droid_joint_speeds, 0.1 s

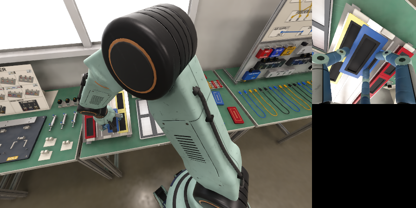R joints -27 22 112 -36 31 -11, 468 171 951, 30 -12 -95, 39 92 0, 58, tips 0 -43 147, 26 22 145, -27 22 145. Torso joints 280. Base. Head -34 51. Camera 36 168 1525, 53 -35 -77, -55 -83 0

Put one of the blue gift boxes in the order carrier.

[0.43, -0.18, 0.20, 0.62, -0.07, -0.93, 0.70, 0.000, 0.000, 0.000, 0.000, 0.000, 0.000, 0.000, 0.000, 0.000, 0.000, 0.000, 0.000, 0.00, 0.00, 0.00]
